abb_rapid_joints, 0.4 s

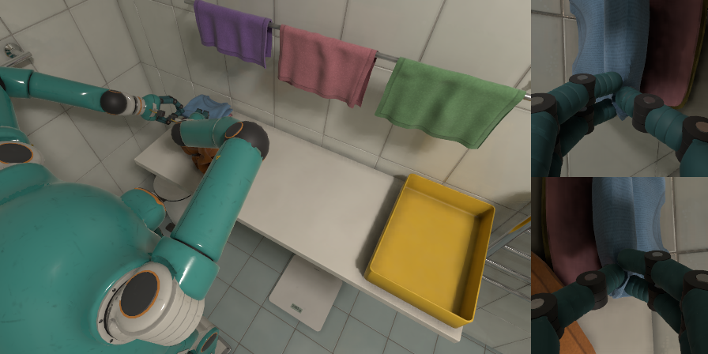R joints 112 14 -104 85 33 -44 120, 544 218 948, 66 49 -56, 63 3 77, 0, tips 0 -5 143, 12 7 145, -12 10 146. L joints 73 94 -81 123 -152 31 -94, 535 324 950, 77 -17 -61, -62 -3 -78, 0, tips 0 6 143, 12 -6 145, -12 -8 146. Torso joints 470. Base. Camera 37 -448 1667, 48 37 -79, 59 -81 -2
T_ROB_R: MoveAbsJ [112.3,14.4,-103.7,85.3,32.9,-43.9,119.9], vmax, fine, tool0;
T_ROB_R: g_MoveTo 0.0;
T_ROB_R: Set_thumb [0.0,-5.2,143.1];
T_ROB_R: Set_index [11.5,7.0,145.4];
T_ROB_R: Set_middle [-11.5,10.1,146.1];
T_ROB_L: MoveAbsJ [72.8,94.3,-81.2,122.9,-152.1,31.4,-94.0], vmax, fine, tool0;
T_ROB_L: g_MoveTo 0.0;
T_ROB_L: Set_thumb [0.0,5.9,143.3];
T_ROB_L: Set_index [11.5,-6.3,145.2];
T_ROB_L: Set_middle [-11.5,-7.9,145.8];
Set_torso [469.6];
Set_base [0.0,0.0,0.0];

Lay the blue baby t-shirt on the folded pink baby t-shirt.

T_ROB_R: MoveAbsJ [111.1,13.9,-104.0,84.9,34.4,-42.7,119.7], vmax, fine, tool0;
T_ROB_R: Set_thumb [0.0,4.5,138.5];
T_ROB_R: Set_index [11.5,-2.4,141.3];
T_ROB_R: Set_middle [-11.5,-0.7,141.6];
T_ROB_L: MoveAbsJ [72.6,93.4,-82.5,122.4,-149.7,31.5,-95.7], vmax, fine, tool0;
T_ROB_L: Set_thumb [0.0,-3.9,138.1];
T_ROB_L: Set_index [11.5,2.4,141.1];
T_ROB_L: Set_middle [-11.5,3.1,140.7];
Set_base [0.0,0.3,0.0];
